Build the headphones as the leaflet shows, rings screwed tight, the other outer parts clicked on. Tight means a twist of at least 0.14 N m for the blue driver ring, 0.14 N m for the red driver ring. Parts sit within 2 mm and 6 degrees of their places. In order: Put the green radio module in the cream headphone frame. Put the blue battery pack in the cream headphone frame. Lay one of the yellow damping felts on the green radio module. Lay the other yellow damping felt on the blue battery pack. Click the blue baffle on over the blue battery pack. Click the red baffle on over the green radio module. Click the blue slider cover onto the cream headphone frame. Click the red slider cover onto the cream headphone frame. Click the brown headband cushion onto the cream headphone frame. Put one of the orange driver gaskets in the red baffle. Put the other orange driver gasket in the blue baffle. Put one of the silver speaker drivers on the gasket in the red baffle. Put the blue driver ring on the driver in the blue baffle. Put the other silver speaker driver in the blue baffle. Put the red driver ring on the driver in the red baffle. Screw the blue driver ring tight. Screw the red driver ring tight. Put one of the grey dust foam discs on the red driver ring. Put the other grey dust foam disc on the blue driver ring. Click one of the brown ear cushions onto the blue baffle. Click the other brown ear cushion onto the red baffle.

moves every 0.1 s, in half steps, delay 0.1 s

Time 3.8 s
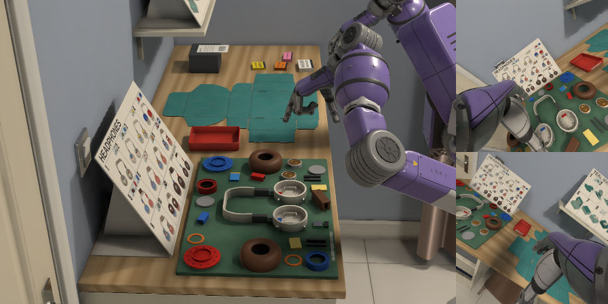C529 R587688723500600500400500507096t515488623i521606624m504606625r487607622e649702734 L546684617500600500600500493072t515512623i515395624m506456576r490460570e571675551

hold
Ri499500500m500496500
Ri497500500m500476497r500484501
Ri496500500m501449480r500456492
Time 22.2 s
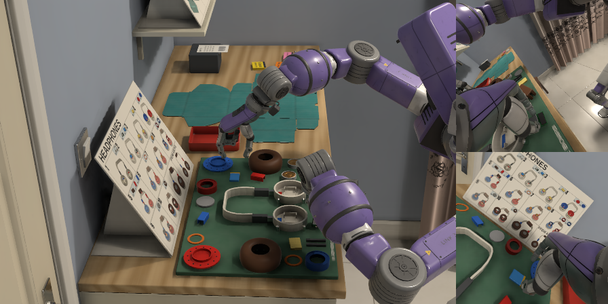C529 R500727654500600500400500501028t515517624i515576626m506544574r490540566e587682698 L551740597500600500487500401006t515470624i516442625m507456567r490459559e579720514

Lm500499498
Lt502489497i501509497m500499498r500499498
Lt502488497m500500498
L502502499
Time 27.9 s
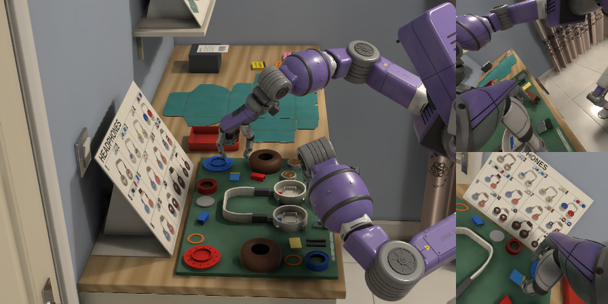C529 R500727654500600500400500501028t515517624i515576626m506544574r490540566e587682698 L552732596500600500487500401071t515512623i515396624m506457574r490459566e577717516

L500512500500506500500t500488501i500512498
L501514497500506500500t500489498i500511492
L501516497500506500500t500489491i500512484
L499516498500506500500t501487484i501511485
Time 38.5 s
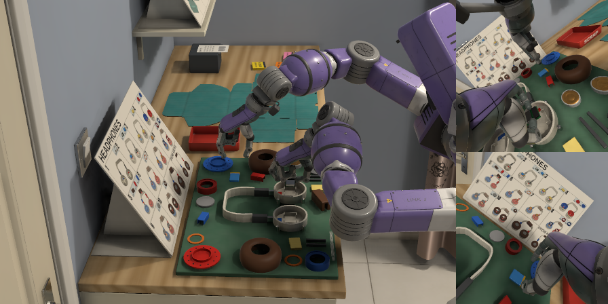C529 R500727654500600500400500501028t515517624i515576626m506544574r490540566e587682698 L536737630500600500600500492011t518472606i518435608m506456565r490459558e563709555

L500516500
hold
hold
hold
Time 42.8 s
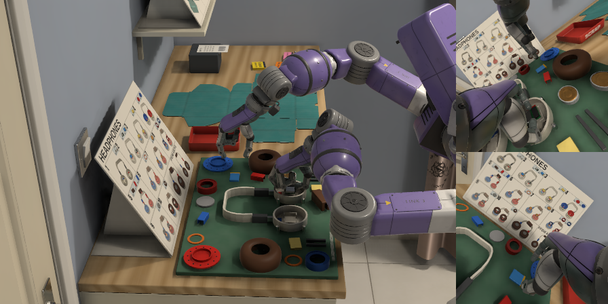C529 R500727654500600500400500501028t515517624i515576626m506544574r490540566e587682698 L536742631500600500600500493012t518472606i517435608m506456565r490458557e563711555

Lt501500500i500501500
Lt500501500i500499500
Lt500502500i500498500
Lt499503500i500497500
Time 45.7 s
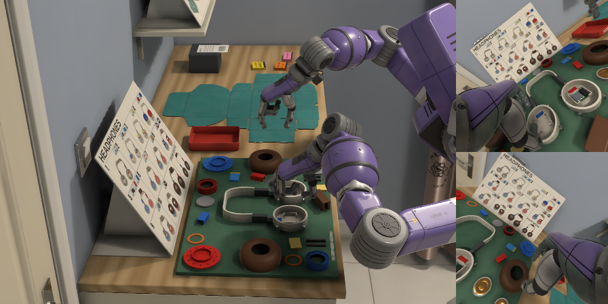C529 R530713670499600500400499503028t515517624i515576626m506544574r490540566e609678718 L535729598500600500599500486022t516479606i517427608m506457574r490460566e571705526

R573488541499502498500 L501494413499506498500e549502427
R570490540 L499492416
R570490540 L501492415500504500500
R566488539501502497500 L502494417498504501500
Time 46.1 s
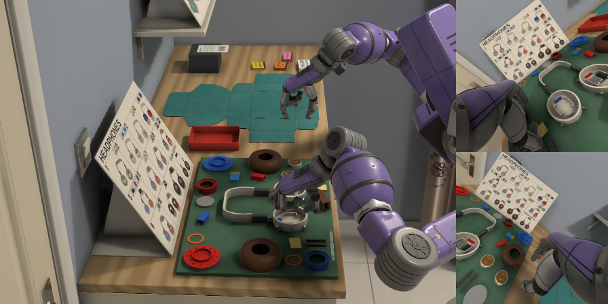C529 R545710678499600500400499504028t515517624i515576626m506544574r490540566e622683726 L535728580500600500599500483022t516479606i517427608m506457574r490460566e580706510

R563488538 L501494422498504501500
R562488534 L499494427500504500500
R559490531 L500494430500504500500
R556490530 L501494434500504500500
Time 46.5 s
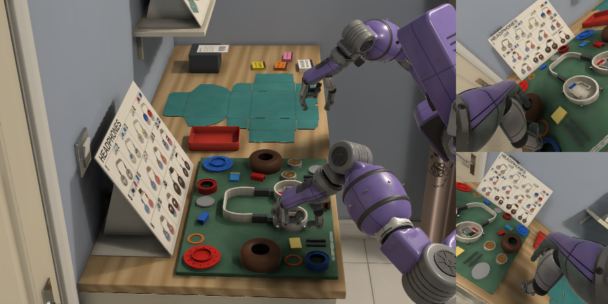C529 R558708686499600500400499505028t515517624i515576626m506544574r490540566e633689731 L535726564499600500598501480022t516479606i517427608m506457574r490460566e592707499

R551490527500502500500 L502496442499504498500
R544494523 L500496449
R537496521 L498496456500502500500
R529496518 L499498466500502500500
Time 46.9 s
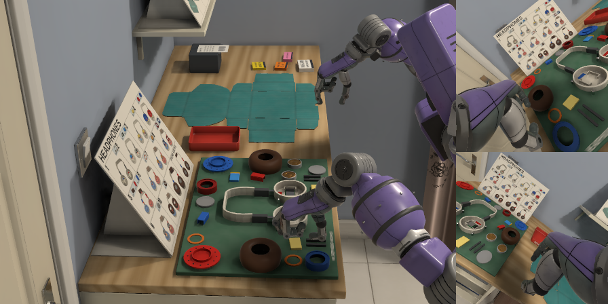C529 R569706691499600500400499506028t515517624i515576626m506544574r490540566e641696733 L535725553500600500597500478022t516479606i517427608m506457574r490460566e600708493

R516496509 L498500482
R505498503 L499500492
hold
L500500500
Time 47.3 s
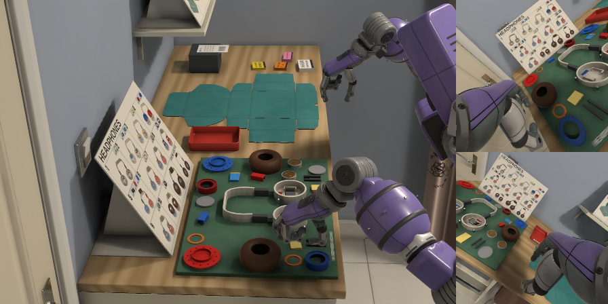C529 R572706693499600500400499506028t515517624i515576626m506544574r490540566e644698734 L535725549500600500597500477022t516479606i517427608m506457574r490460566e603708492

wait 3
R501500502500502500500
R500502506
R499502511497504499500
R498502513496506499500
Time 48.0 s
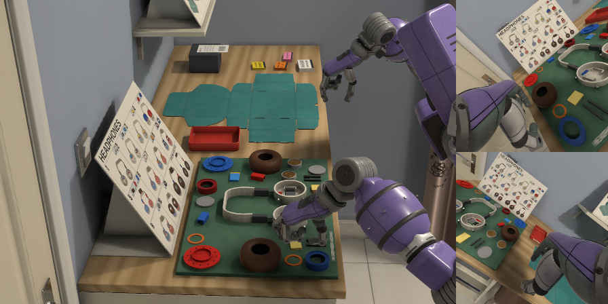C529 R572706693499600500400499507028t515517624i515576626m506544574r490540566e644698734 L535725549500600500597500477022t516479606i517427608m506457574r490460566e603708492

R499504515496508499500
R500506519494508502500
R499506523494508502500
R497508524492510501500
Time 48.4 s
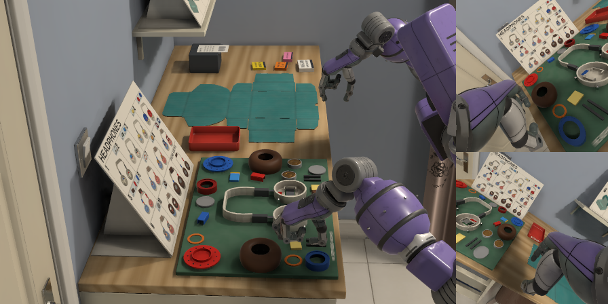C529 R571707696499600496401500512028t515517624i515576626m506544574r490540566e645700734 L535725549500600500597500477022t516479606i517427608m506457574r490460566e603708492

R497512524492510501500
R496514525489510499500
R494516525487510500500
R491520524485510501500e511524503
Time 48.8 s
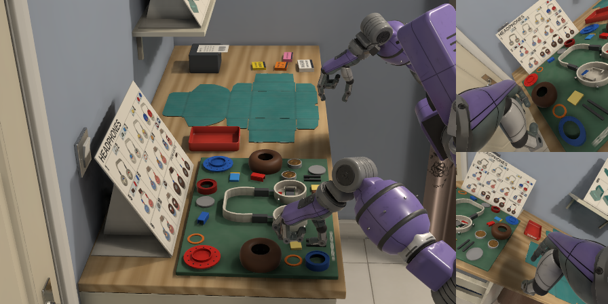C529 R571709701498599490402500519028t515517624i515576626m506544574r490540566e648704735 L535725549500600500597500477022t516479606i517427608m506457574r490460566e603708492

R488522521485510501500
R486522515485508501500
R482524508485506501500
R476526504485504501500
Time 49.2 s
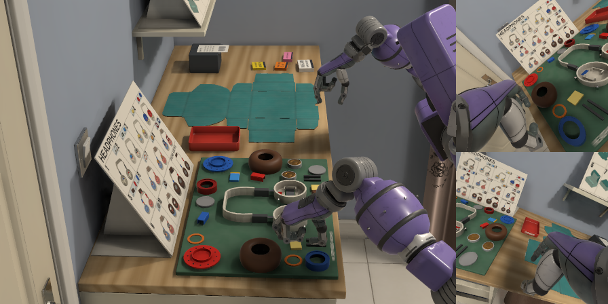C529 R569713705497598480403502525028t515517624i515576626m506544574r490540566e650709735 L535725549500600500597500477022t516479606i517427608m506457574r490460566e603708492

R472528499485502501500
R469526489487500500500
R464524480487498498500
R459522472489496497500e481478500
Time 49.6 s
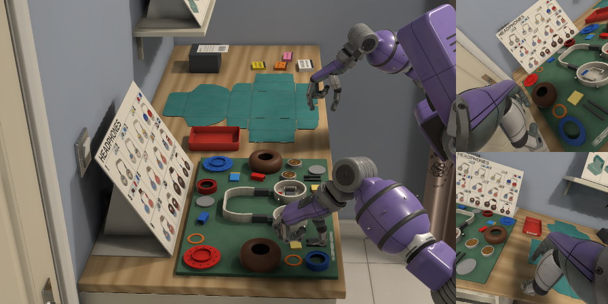C529 R563719704497595470404505526028t515517624i515576626m506544574r490540566e649710735 L535725549500600500597500477022t516479606i517427608m506457574r490460566e603708492

R457518466491494499500
R455514460494492500500
R455508454496492501500
R454504450498490501500
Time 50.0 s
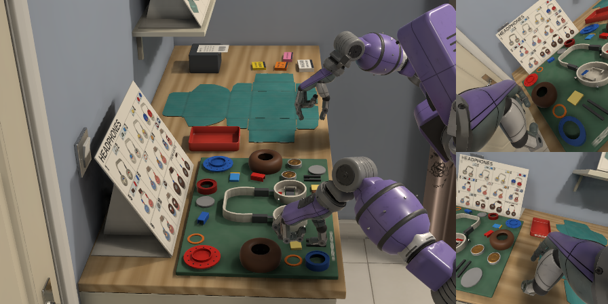C529 R554722697500593463403508521028t515517624i515576626m506544574r490540566e644704734 L535725549500600500597500477022t516479606i517427608m506457574r490460566e603708492

R456500445502490499500
R458496444504490501500
R461492446509490501500
R464490449511490501500
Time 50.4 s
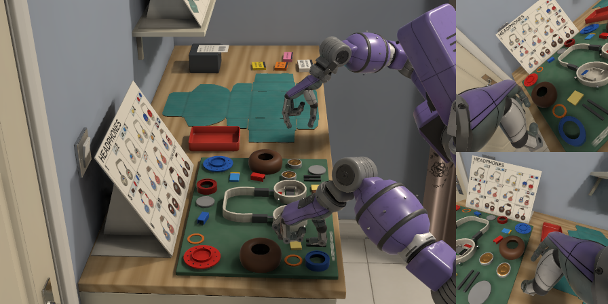C529 R545723686503593465401509515028t515517624i515576626m506544574r490540566e634694732 L535725549500600500597500477022t516479606i517427608m506457574r490460566e603708492

R467488452513490502500
R470486455514492504500
R474484460516494503500
R476484466516496503500
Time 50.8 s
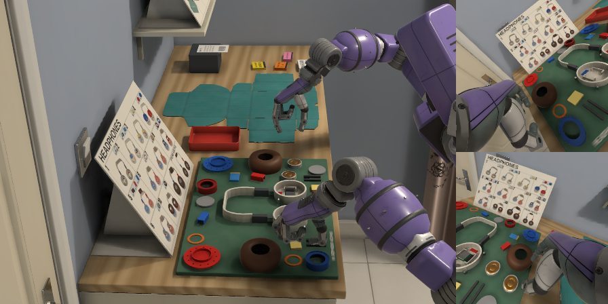C529 R538720676504596474401507508028t515517624i515576626m506544574r490540566e624684727 L535725549500600500597500477022t516479606i517427608m506457574r490460566e603708492

R480482471516496503500
R482482477516496503500
R483484480516498503500
R486486484516500503500
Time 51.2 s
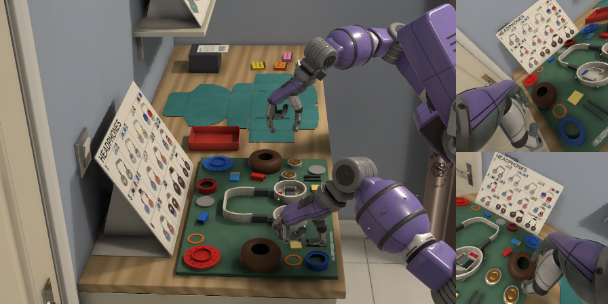C529 R533717671504599485400504506028t515517624i515576626m506544574r490540566e617677721 L535725549500600500597500477022t516479606i517427608m506457574r490460566e603708492

R488486489514500504500
R491486492512500504500
R492490496511500503500
R495492497509500501500
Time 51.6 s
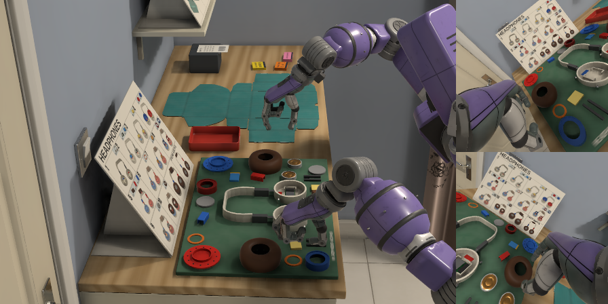C529 R531714669501600495400501506028t515517624i515576626m506544574r490540566e614673717 L535725549500600500597500477022t516479606i517427608m506457574r490460566e603708492

R495494497505500503500
R497496499
hold
hold
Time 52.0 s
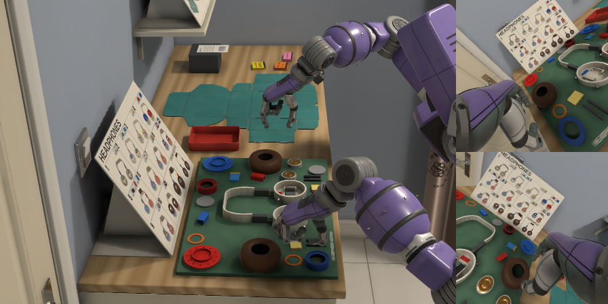C529 R530713668500600500400500506028t515517624i515576626m506544574r490540566e613671715 L535725549500600500597500477022t516479606i517427608m506457574r490460566e603708492

R487508494502500499500t500502501i500497500
R475516489t500504500i500495499
R463524483t501516498i502483497m500500498r500500498
R456530481t500503500i500498500m500500501r500500501
R450534477t501510498i501490498m500500499r500500499
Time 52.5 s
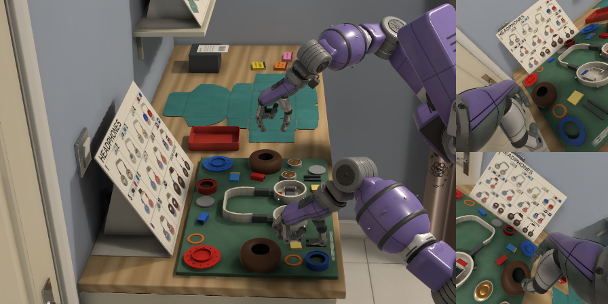C529 R525715666500600500400500506019t515522624i515570625m506544574r490540565e609670712 L535725549500600500597500477022t516479606i517427608m506457574r490460566e603708492

R445540474t500494501i499507501m500500501r500500501
R441542474
R438544472
R440542472e447536467
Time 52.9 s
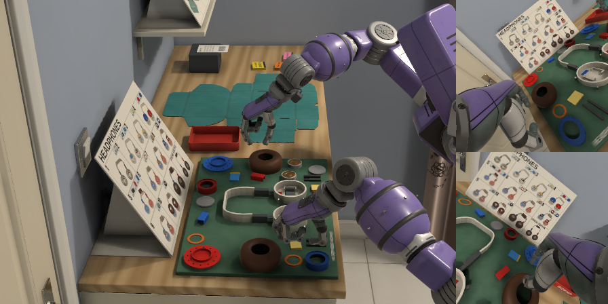C529 R514723661501600500400501506017t515524624i516569625m506544574r490540565e599672705 L535725549500600500597500477022t516479606i517427608m506457574r490460566e603708492

R444542472
R453548478e456550477
R463546483e465558489
R478542491
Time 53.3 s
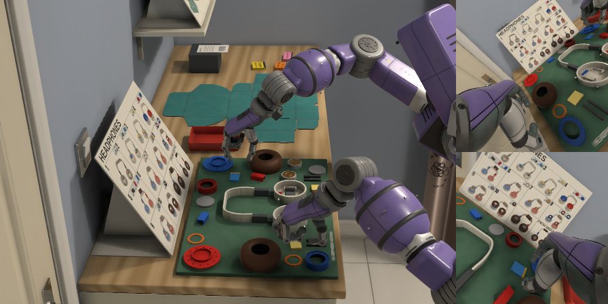C529 R502732656501600500400501506021t515521624i515572625m506544574r490540566e588679698 L535725549500600500597500477022t516479606i517427608m506457574r490460566e603708492

R490534495e488534502
R497520499
R500508500
hold
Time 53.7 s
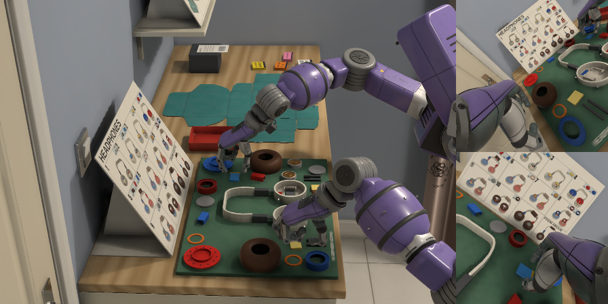C529 R499740655500600500400500506021t515521624i515572625m506544574r490540566e585687698 L535725549500600500597500477022t516479606i517427608m506457574r490460566e603709492

hold
hold
R500504500
R501510497
R501514497
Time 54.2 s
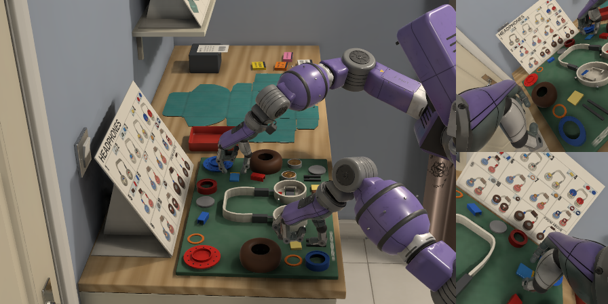C529 R499740654500600500400500506021t515521624i515572625m506544574r490540566e585687698 L535725549500600500597500477022t516479606i517427608m506457574r490460566e603708492

R501514497
hold
hold
hold
